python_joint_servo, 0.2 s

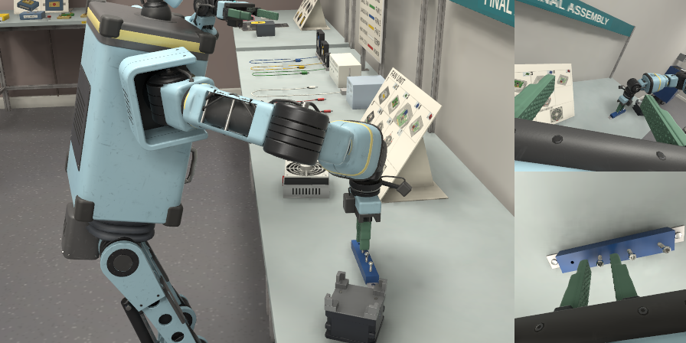R joints 110 68 -120 109 -97 66 57, 403 -391 51, 0 0 -100, -27 -96 0, 26. L joints 44 47 13 134 -79 64 3, 386 216 460, 49 -87 -7, -86 -49 14, 110. Torso joints 488. Base. Camera -220 -1513 756, 29 87 -39, 94 -33 -2
right.servo_j([1.916, 1.195, -2.094, 1.903, -1.690, 1.152, 1.002])
right.gripper.move(0.026)
left.servo_j([0.766, 0.816, 0.230, 2.340, -1.380, 1.118, 0.045])
left.gripper.move(0.110)
torso.move(0.488)
base.move(0.000, 0.000, 0.000)

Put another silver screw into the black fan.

right.servo_j([1.913, 1.200, -2.091, 1.902, -1.685, 1.145, 0.994])
right.gripper.move(0.000)
